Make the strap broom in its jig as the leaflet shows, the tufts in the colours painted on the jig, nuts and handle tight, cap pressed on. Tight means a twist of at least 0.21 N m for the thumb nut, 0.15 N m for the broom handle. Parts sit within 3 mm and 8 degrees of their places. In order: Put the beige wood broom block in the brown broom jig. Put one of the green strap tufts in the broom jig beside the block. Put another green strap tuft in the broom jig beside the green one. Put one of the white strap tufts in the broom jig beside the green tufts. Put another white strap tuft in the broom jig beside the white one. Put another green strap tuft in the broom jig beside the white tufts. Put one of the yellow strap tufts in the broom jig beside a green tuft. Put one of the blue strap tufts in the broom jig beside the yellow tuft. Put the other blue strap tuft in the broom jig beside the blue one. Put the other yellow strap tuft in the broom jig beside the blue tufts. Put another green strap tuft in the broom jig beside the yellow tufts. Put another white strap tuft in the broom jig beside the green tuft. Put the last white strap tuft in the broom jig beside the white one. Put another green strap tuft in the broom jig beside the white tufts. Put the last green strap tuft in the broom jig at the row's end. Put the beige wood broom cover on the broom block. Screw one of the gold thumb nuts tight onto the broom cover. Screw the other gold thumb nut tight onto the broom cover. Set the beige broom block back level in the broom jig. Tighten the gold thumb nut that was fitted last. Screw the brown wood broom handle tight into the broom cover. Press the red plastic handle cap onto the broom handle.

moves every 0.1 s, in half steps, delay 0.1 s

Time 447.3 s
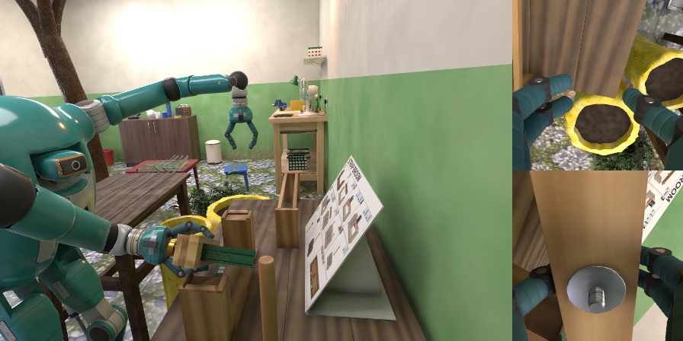C516 R463592407598516493518416552053t500464645i512534646m488534646e400534354 L483555532500600500400500499046t500532645i512469646m488469646e415500562

hold
hold
R498492499
R497488497
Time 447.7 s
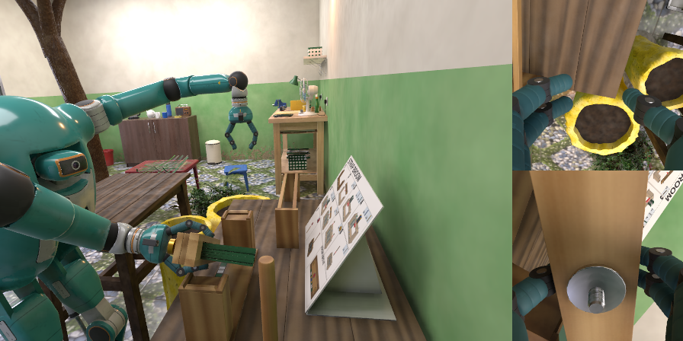C516 R463591407598516493517416552053t500464645i512534646m488534646e400534354 L483555532500600500400500499046t500532645i512469646m488469646e415500562

R494480495
R492474494502502501500e499476492
R492466491503502503500
R492464494502502504500
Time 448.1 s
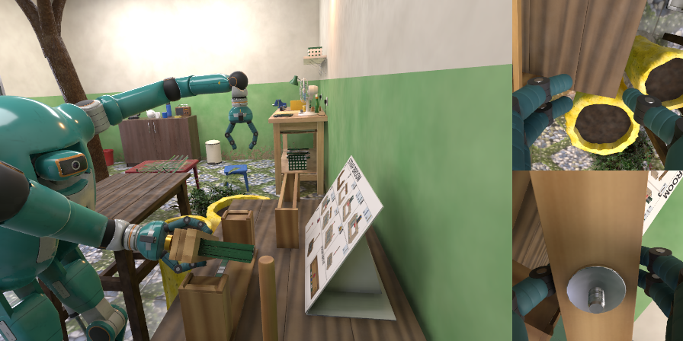C516 R462587406598517492518416551053t500464645i512534646m488534646e400529352 L483555532500600500400500499046t500532645i512469646m488469646e415500562

R494462495502502507500
R495458496504504508500
R497454497505504509500e496456489
R497454497504504511500 Le498494499
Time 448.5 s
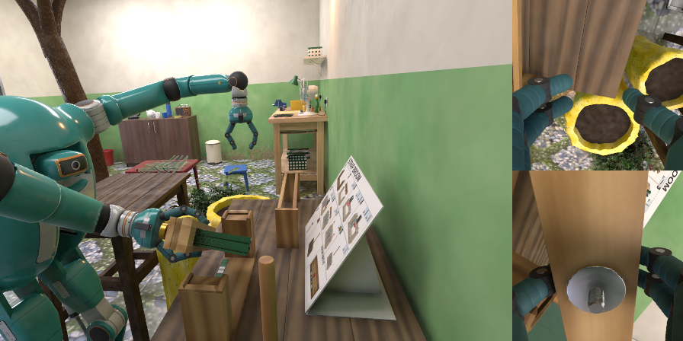C516 R461579404597523491524416548053t500463645i512534646m488534646e398522349 L483555532500600500400500499046t500532645i512469646m488469646e415500562

R501454498504504511500
R503456503504506511500
R502466504504506514500
R502468504507506516500
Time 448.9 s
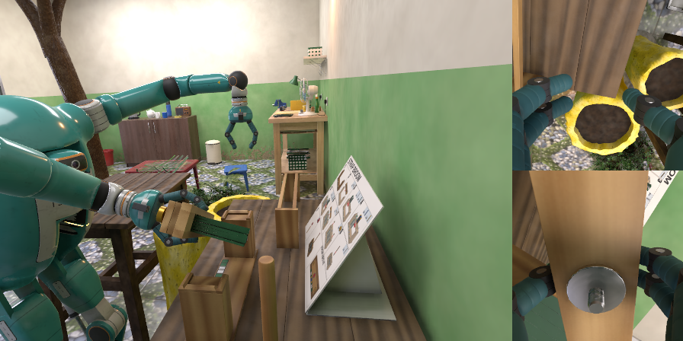C516 R461571404594532488534417544053t500463645i512534646m488534646e397513348 L483555532500600500400500499046t500532645i512469646m488469646e415499562

R503472503508508519500
R505476504508508519500
R503476505508508519500e499466507
R502476507508508519500
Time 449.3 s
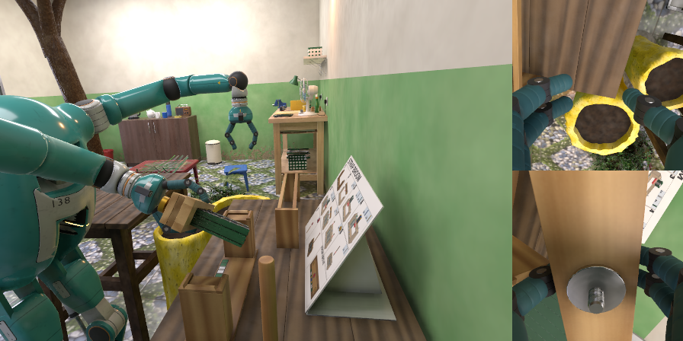C516 R462567405589543485546420538053t500463645i512534646m488534646e396508348 L483555532500600500400500499046t500532645i512469646m488469646e415499562

R504476508508508519500
R505476507508508519500
R505476507509508520500
R508476506509508520500
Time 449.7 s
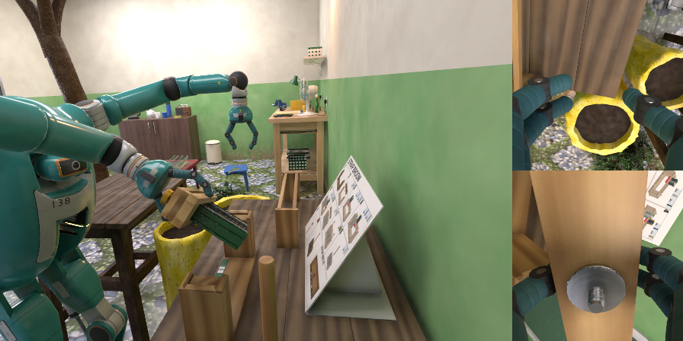C516 R463563406579559483561426529053t500463645i512534646m488534646e396501349 L483555532500600500400500499046t500532645i512469646m488469646e415500562

R509476508508508519500e500474513
R508480509507508521500
R508484509508508519500
R508488506509508520500
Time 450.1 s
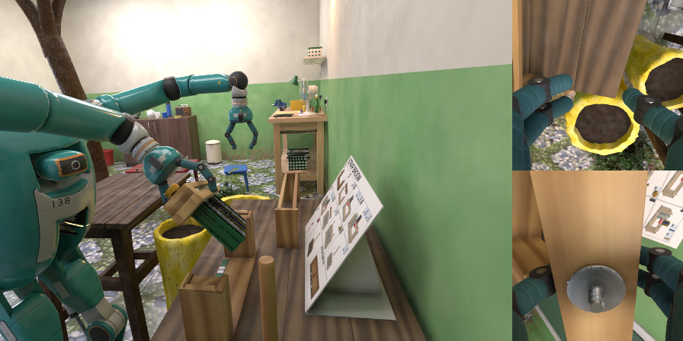C516 R465559408568571482573435521053t500464645i512534646m488534646e397497352 L483555532500600500400500499046t500532645i512469646m488469646e415499562

R507488503509508520500
R508486506508508519500
R507490508508508519500
R508490509509508520500
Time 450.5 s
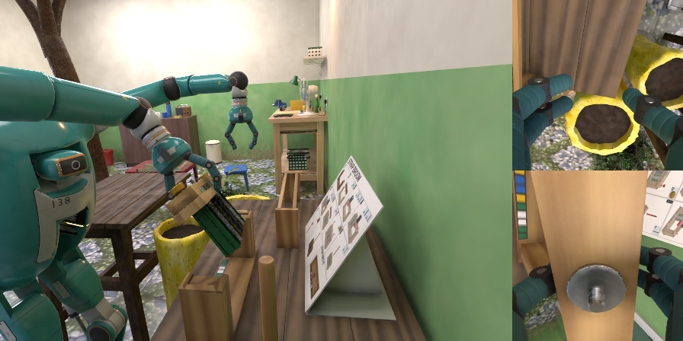C516 R467558409556582484583446512053t500464645i512534646m488534646e398496355 L483555532500600500400500499046t500532645i512469646m488469646e415499562

R509492505509508520500
R509494505508508519500e511498519
R509496505508508519500
R511494506508508519500
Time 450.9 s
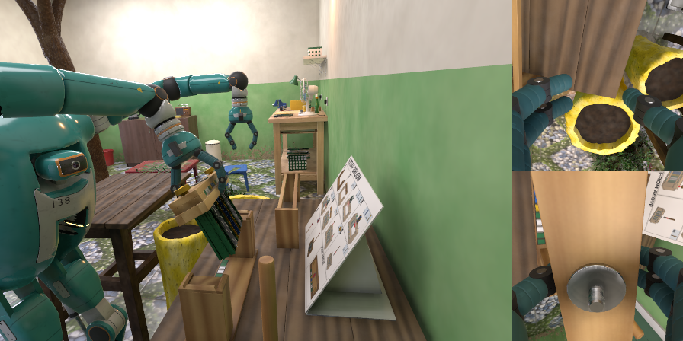C516 R469558410541590486591459504053t500464645i512534646m488534646e401496359 L483555532500600500400500499046t500532645i512469646m488469646e415500562

R509492508508508519500
R511496506507508521500
R511498506508508522500
R511496506509508520500
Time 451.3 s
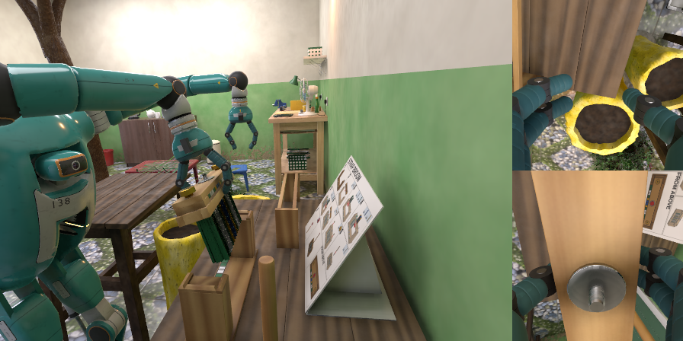C516 R470558411528595489596471497053t500464645i512534646m488534646e403498363 L483555532500600500400500499046t500532645i512469646m488469646e415500562

R509494508508508519500
R509494508508508519500
R511496506508508519500
R510498503506506518500
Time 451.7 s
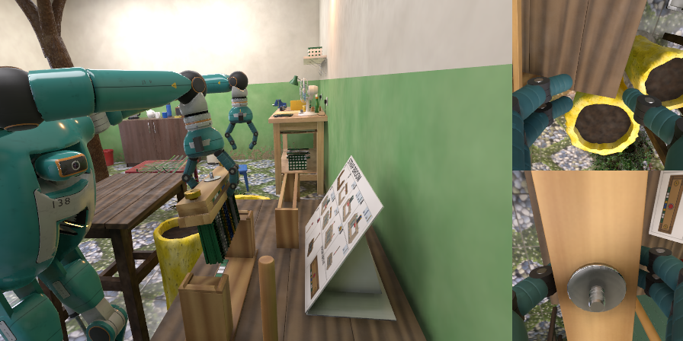C516 R473558413511599495599489489053t500464645i512534646m488534646e407502371 L483555532500600500400500499046t500532645i512469646m488469646e415500562

R507498503506504512500
R505496504504504508500
hold
hold
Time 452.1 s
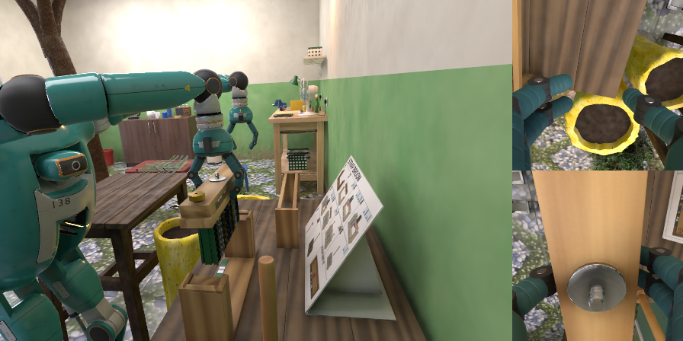C516 R474558414502600499599498485053t500464645i512534646m488534646e409503376 L483555532500600500400500499046t500532645i512469646m488469646e415500562

hold
R498496499500500500500
hold
R500494500
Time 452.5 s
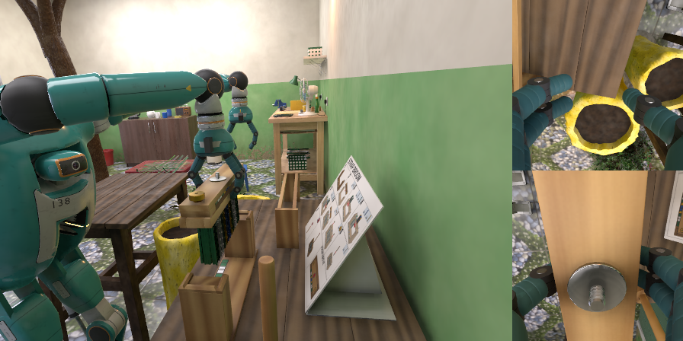C516 R474559414501600499599498485053t500464645i512534646m488534646e409503376 L483555532500600500400500499046t500532645i512469646m488469646e415500562

hold
R500498500
R498504499
R498512499502500501500
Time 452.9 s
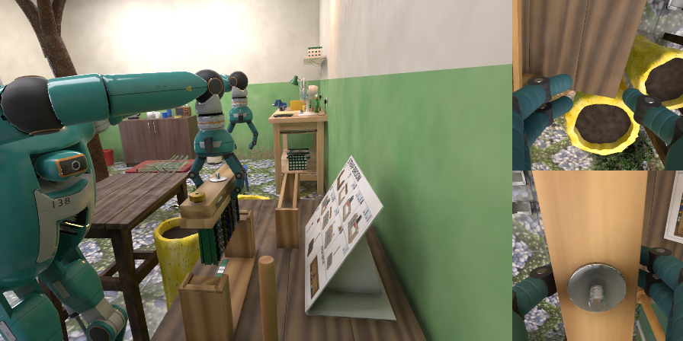C516 R474559413502600499599498485053t500464645i512534646m488534646e409504376 L483555532500600500400500499046t500532645i512469646m488469646e415500562

R500518500504500501500e501508496
R502524501
R500528500503500500500
R497530500
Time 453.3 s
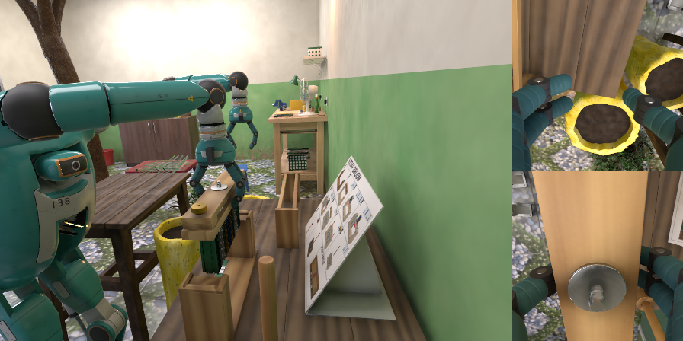C516 R475564413501600501599499485053t500464645i512534646m488534646e409506375 L483555532500600500400500499046t500532645i512469646m488469646e415500562

R500532500
R500530500
R500532500
R500530500
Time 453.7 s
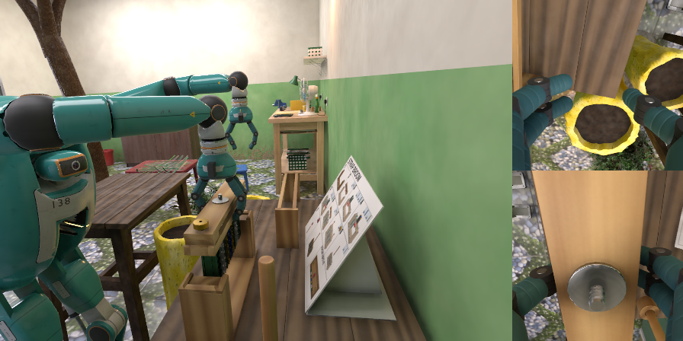C516 R475573413501600501599499485053t500464645i512534646m488534646e410511374 L483555532500600500400500499046t500532645i512469646m488469646e415500562

R498530499e500512500
R497532500
R499530502
R500528503
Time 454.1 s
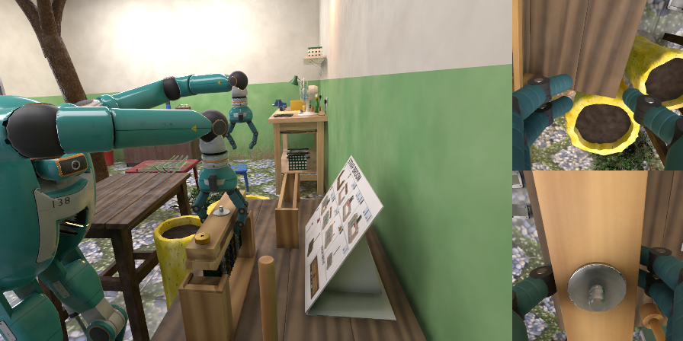C516 R474580413501600501599499485053t500464645i512534646m488534646e410514374 L483555532500600500400500499046t500532645i512469646m488469646e415499562

R502516501
R500504500
R498498499
hold
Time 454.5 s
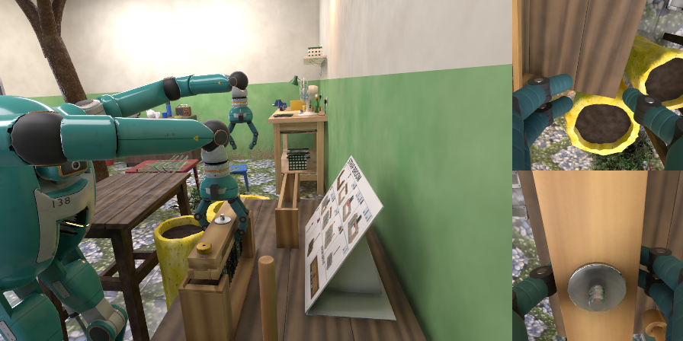C516 R475584413501600501599499485053t500464645i512534646m488534646e410517375 L483555532500600500400500499046t500532645i512469646m488469646e415499562

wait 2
R499496502
R497498500
R497500500
R498500499503502500500
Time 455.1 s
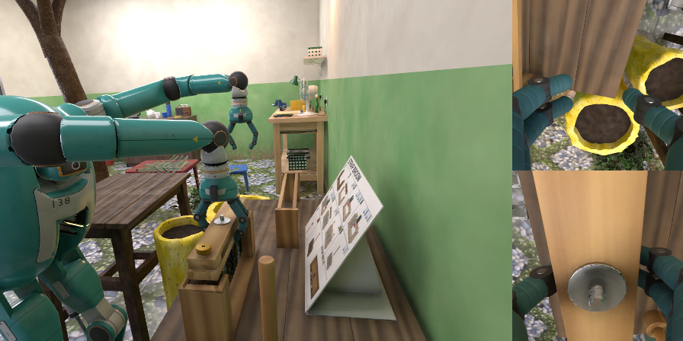C516 R474585413501600501599499485053t500464645i512534646m488534646e410517374 L483555532500600500400500499046t500532645i512469646m488469646e415499562

R499500502
R500500500500500500500
R500500503
R500500500
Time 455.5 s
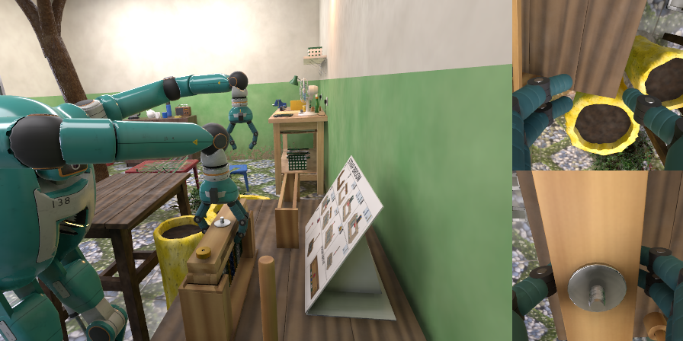C516 R474587413501600502599499485053t500464645i512534646m488534646e410518374 L483555532500600500400500499046t500532645i512469646m488469646e415499562

R500500500
R500500497
R498500499
R498500499
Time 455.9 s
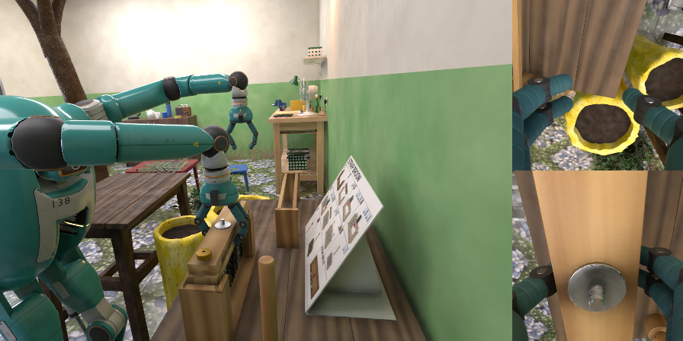C516 R474588413501600502599499485053t500464645i512534646m488534646e410519374 L483555532500600500400500499046t500532645i512469646m488469646e415499562

R499500502
R499500502
R499500502
hold
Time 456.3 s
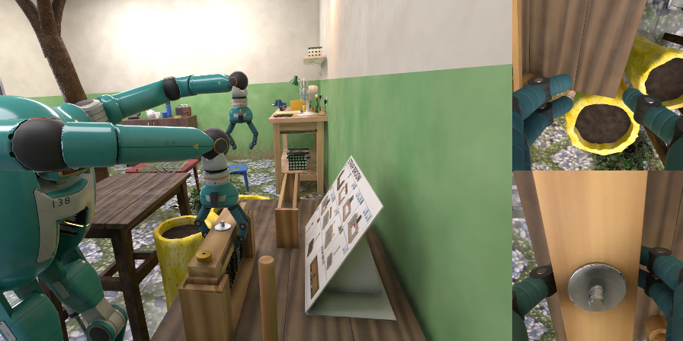C516 R474589413501600502599499485053t500464645i512534646m488534646e410520374 L483555532500600500400500499046t500532645i512469646m488469646e415499562

hold
R500502500t500520496i500485497m500484497
Rt500499500i500499500m500499500
Rt500499500i500501500m500501500
Rt500498500i500503500m500503500
R497502500t500497500i500504500m500504500
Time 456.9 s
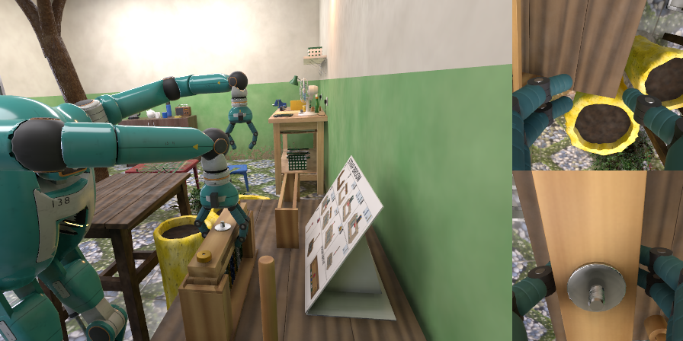C516 R474589413501600502599499485057t500461645i512536647m488536647e410520375 L483555532500600500400500499046t500532645i512469646m488469646e415499562

Rt500493500i500509500m500509500
Rt500487500i500514500m500514500
Rt500490500i500511500m500511500
hold
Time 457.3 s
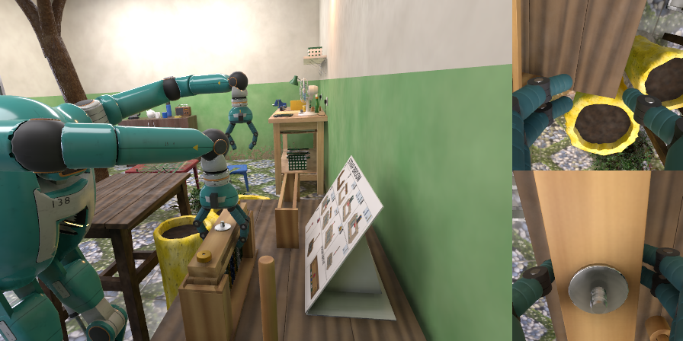C516 R474589413501600502599499485071t500455645i512544647m488543647e410520374 L483555532500600500400500499046t500532645i512469646m488469646e415500562

hold
hold
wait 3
R502490501
R502478501
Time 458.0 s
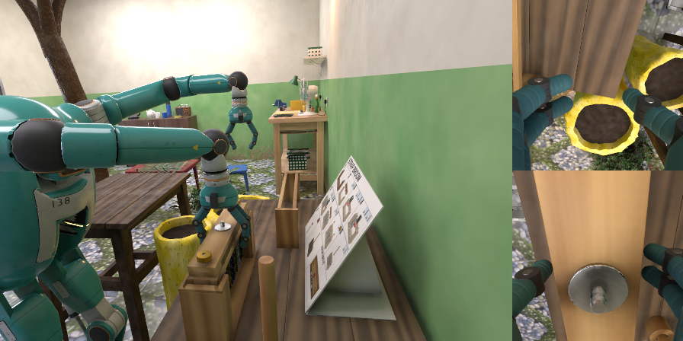C516 R474589413501600502599499485084t500449645i512550647m488550647e410520374 L483555532500600500400500499046t500532645i512469646m488469646e415499562

R500462500e500472497
R498454499
R500448500
R502448501500498500500
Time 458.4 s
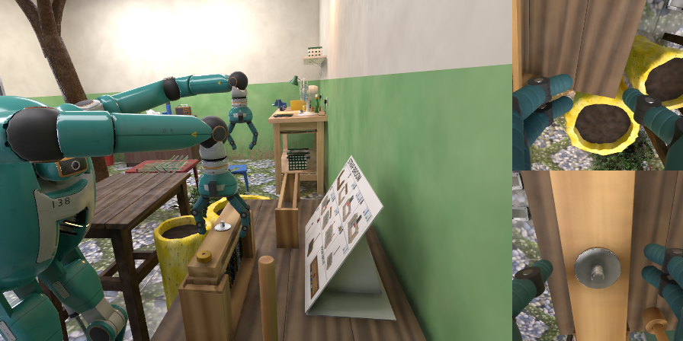C516 R474579414501600502599499485084t500449645i512550647m488550647e410514374 L483555532500600500400500499046t500532645i512469646m488469646e415500562

R500448490500486500500
R499448482497472500500
R495454471496462502500
R492464468496454502500
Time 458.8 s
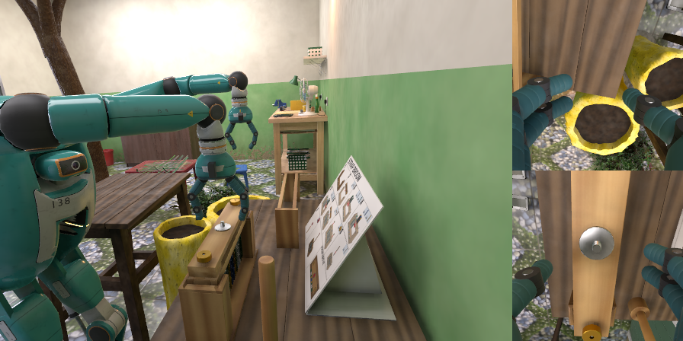C516 R474570411501600501600499499084t500449645i512550647m488550647e409510373 L483555532500600500400500499046t500532645i512469646m488469646e415500562

R494478472497444500500
R498490478500436500500e494492485
R496498476500432500500
R496498473500430500500
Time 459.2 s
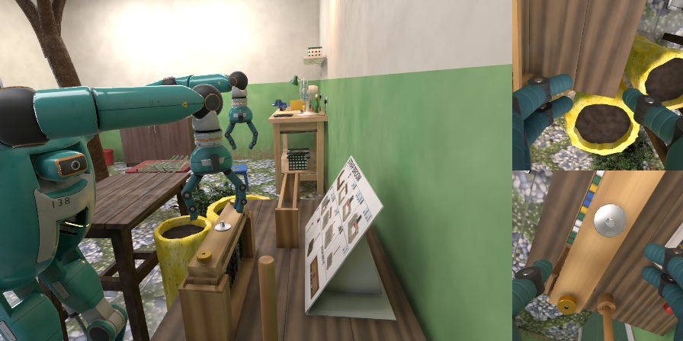C516 R473566404501600500589499547084t500449645i512550647m488550647e407507368 L483555532500600500400500499046t500532645i512469646m488469646e415500562

R496502473499430502500
R496502473500430500500
R496502473500430500500
R495500471500432500500e492496481
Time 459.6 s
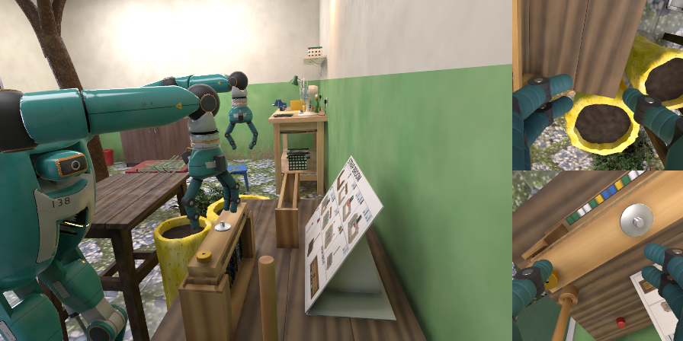C516 R472566398500600500554500584084t500449645i512550647m488550647e405509363 L483555532500600500400500499046t500532645i512469646m488469646e415500562

R497500472500430500500
R497498472500430500500
R496502473499432502500
R496500473498432499500
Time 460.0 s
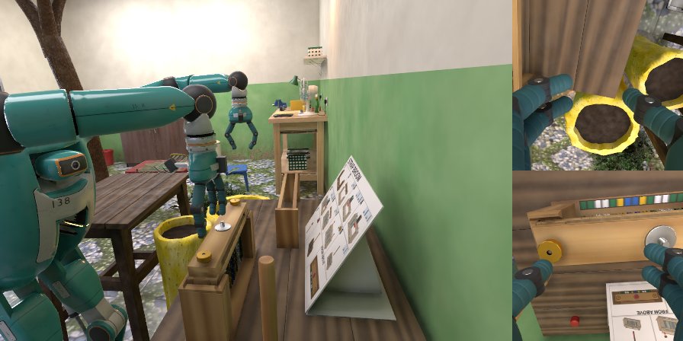C516 R471566393500600500512500599084t500449645i512550647m488550647e404509360 L483555532500600500400500499046t500532645i512469646m488469646e415499562

R496500473500430500500
R494500475500430500500e493498484
R496502473500430500500
R496502473500432500500
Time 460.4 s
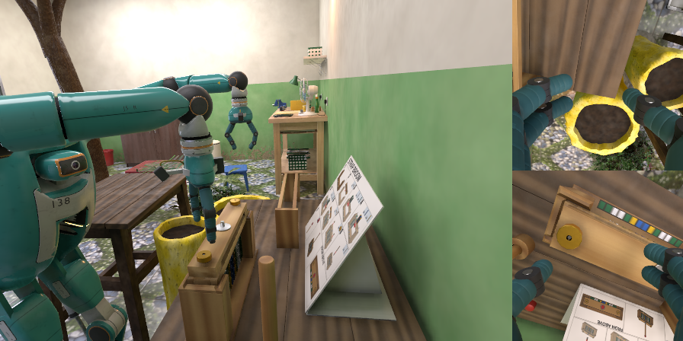C516 R470566387500600500455500589084t500449645i512550647m488550647e402509355 L483555532500600500400500499046t500532645i512469646m488469646e415500562

R497502475500432500500
R498502478500434500500
R496506479500440500500
R496508479498448499500e493500487
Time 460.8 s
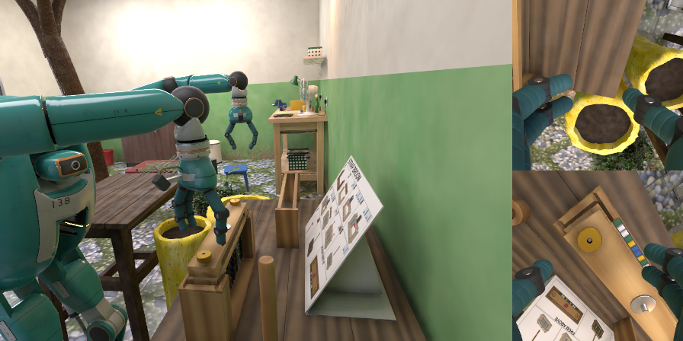C516 R469567382500600500419500559084t500449645i512550647m488550647e400511352 L483555532500600500400500499046t500532645i512469646m488469646e415500562

R497508485498462499500
R499506492500476500500
hold
hold
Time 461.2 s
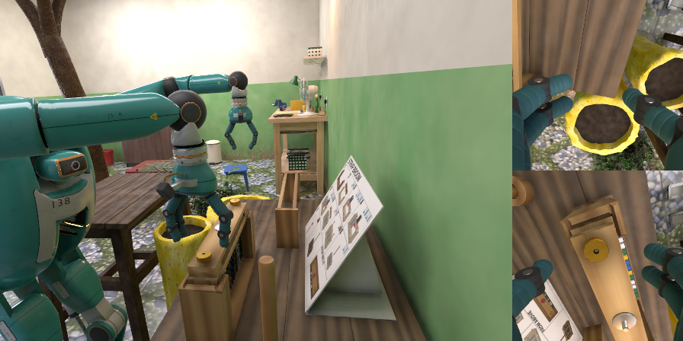C516 R468568379500600500409500541084t500449645i512550647m488550647e399511351 L483555532500600500400500499046t500532645i512469646m488469646e415500562

hold
R500506500500494500500t500511500i500492500m500492500
R500514500500490500500t500514500i500488500m500488500
R500518500500486500500i500488500m500488500
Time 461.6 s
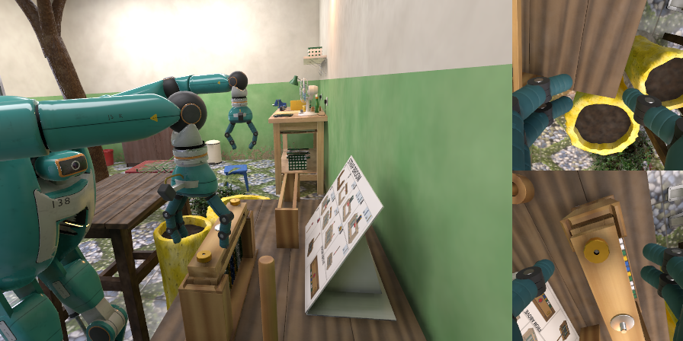C516 R469569380500600500408500539076t500454645i512547647m488547647e399511351 L483555532500600500400500499046t500532645i512469646m488469646e415500562

R500520500500484500500i500488500m500488500
R502520501500484500500t500501500i500498500m500498500
R502520501500484500500t500509499i500493499m500493499
R501518498500490500500t500503500i500497500m500497500
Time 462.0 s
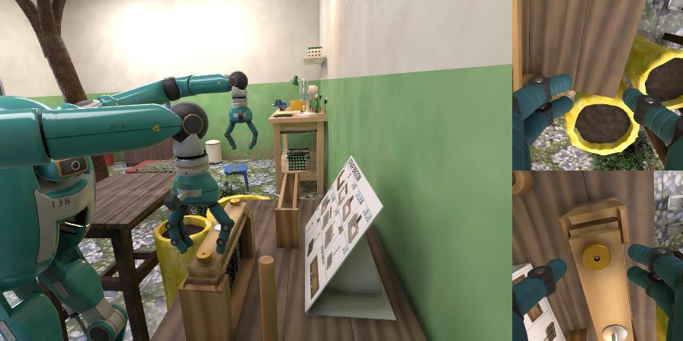C516 R469574380500600500404500527055t500463645i512536647m488536647e400514351 L483555532500600500400500499046t500532645i512469646m488469646e415500562

R501514498500496500500t500505500i500495500m500495500
R500510500t500506499i500495499m500495499
R500508500t500520495i500485497m500485497
R500508500t500506499i500495499m500495499
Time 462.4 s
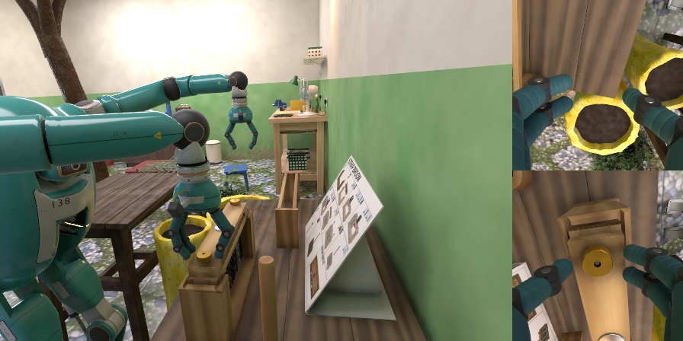C516 R469576380500600500403500525043t500470645i512530646m488530646e400515351 L483555532500600500400500499046t500532645i512469646m488469646e415500562

R500506500t500496501i500502501m500502501
Rt500489503
hold
Rt500497501
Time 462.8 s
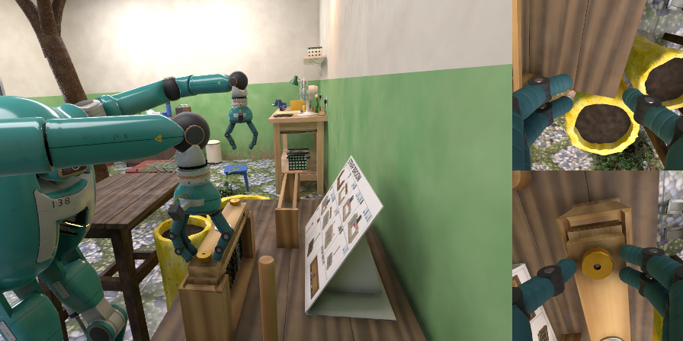C516 R469577380500600500403500525043t500469645i512529646m488529646e400516351 L483555532500600500400500499046t500532645i512469646m488469646e415500562

R500500500
Rt500504500i500496500m500496500
Rt500505500i500495500m500495500
Rt500505500
Rt500505500i500495500m500495500
Rt500505500i500495500m500495500
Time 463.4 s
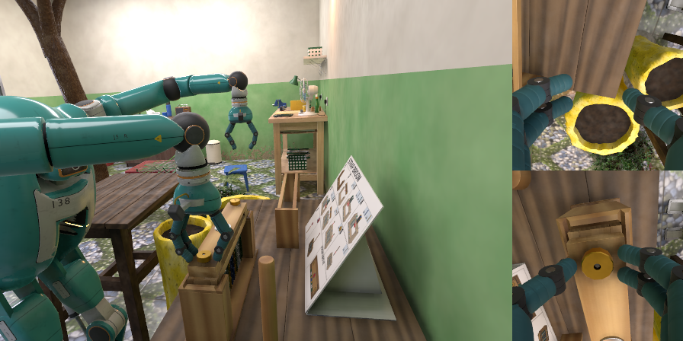C516 R469577380500600500403500525036t500473646i512526646m488526646e400516351 L483555532500600500400500499046t500532645i512469646m488469646e415500562

Rt500505500m500495500
Rt500505500i500495500m500495500
Rt500503500i500495500m500495500
Rt500500499m500495500
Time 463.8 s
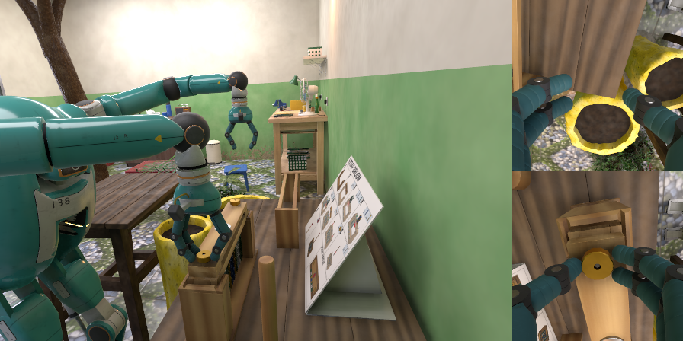C516 R469577380500600500403500525026t500477646i512521646m488520646e400516351 L483555532500600500400500499046t500532645i512469646m488469646e415500562

Ri500495500m500495500
Rt500507498i500496499m500496499
Rt500522492i500487495m500487495
Rt500533484i500478490m500479490
Rt500535481i500474488m500475488
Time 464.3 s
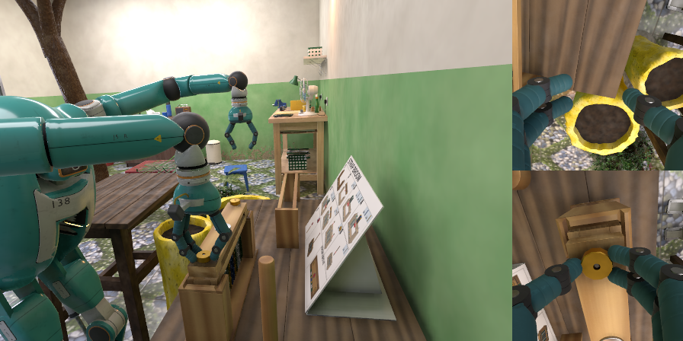C516 R469577380500600500403500525021t500479645i512517647m488516647e400516351 L483555532500600500400500499046t500532645i512469646m488469646e415500562

Rt500534481i500474487m500474487
hold
R500500500500510500500
R500498500500520500500
R500498500500532500500
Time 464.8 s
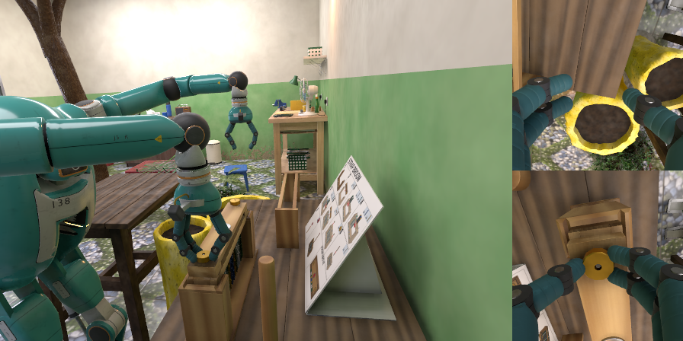C516 R469577380500600500404500528018t500481645i512517646m488516646e400516351 L483555532500600500400500499046t500532645i512469646m488469646e415500562

R498498499500542500500e498492499
R500498500498546499500
R500498500498548499500
R500498500500548500500
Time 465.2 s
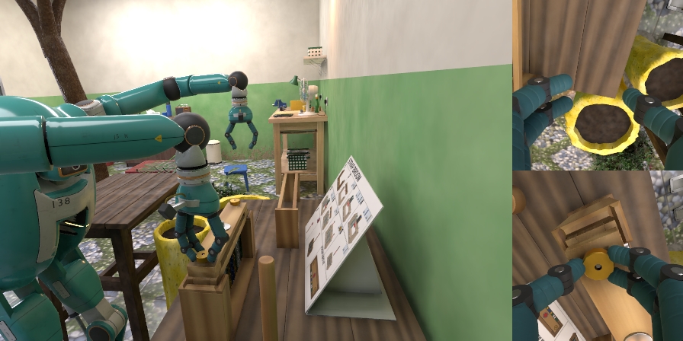C516 R469577379500600500418500557018t500481645i512517646m488516646e400515351 L483555532500600500400500499046t500532645i512469646m488469646e415500562

R502500501500546500500
R502498501500546500500
R500498500501544498500
R500498500501538498500
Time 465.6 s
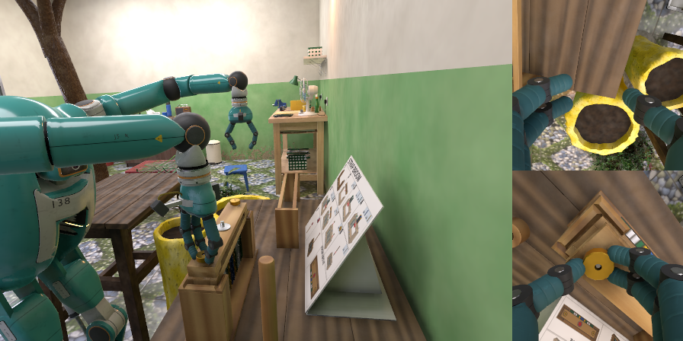C516 R469577379500600500442500582018t500481645i512517646m488516646e400516351 L483555532500600500400500499046t500532645i512469646m488469646e415500562

R499498502500528500500e500492503
hold
R500498503500504500500
hold
